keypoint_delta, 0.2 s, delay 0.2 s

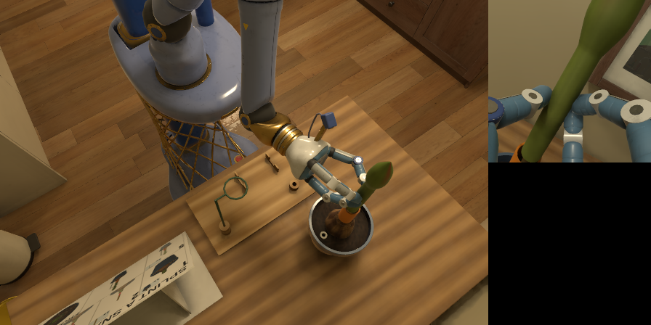R 169 544 191, 68 -1 -73, -73 5 -68, 13, tips 0 -26 147, 10 5 141, -2 5 145. Base. Camera 843, -5 90 44, 100 5 0

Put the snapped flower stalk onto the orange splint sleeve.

R500506500492501491510500508t501523489i493490493m504483494
